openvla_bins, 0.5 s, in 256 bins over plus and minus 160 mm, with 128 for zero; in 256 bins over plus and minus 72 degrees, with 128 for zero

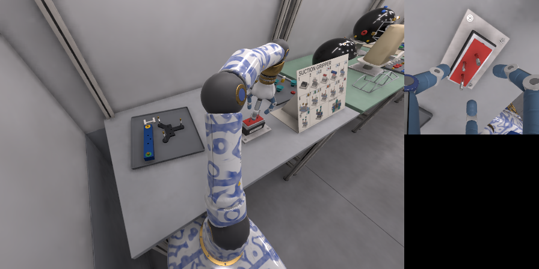R 248 -103 681, 2 68 74, 53 62 -58, 71, tips 0 -44 147, 37 22 146, -38 22 147. Base. Head -30 47. Camera 554, 0 -68 -73

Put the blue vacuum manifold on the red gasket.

62 122 112 128 112 112 129 128 128 128 128 128 128 128 128 128 128 128 128 128 128
